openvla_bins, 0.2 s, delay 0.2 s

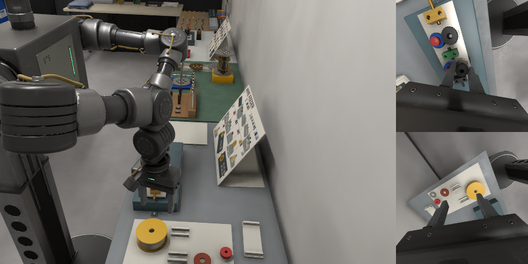R -106 187 793, -4 84 54, -95 -21 25, 66. L -166 122 1169, -4 84 54, -85 -31 42, 29. Camera 1705, 4 -84 -54

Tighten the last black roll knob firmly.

128 128 128 128 128 128 154 128 128 128 126 174 158 59
